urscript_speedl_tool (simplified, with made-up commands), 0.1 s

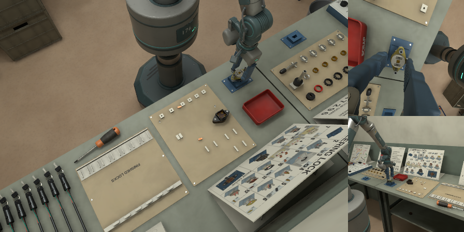R 202 887 631, -7 100 6, -54 -9 83, 44. Camera 964, -5 90 43, 100 5 0

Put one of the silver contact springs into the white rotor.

speedl(in_tool([0.146, -0.102, -0.060, -0.01, 0.05, 1.57]), a=5)
rq_move(130)
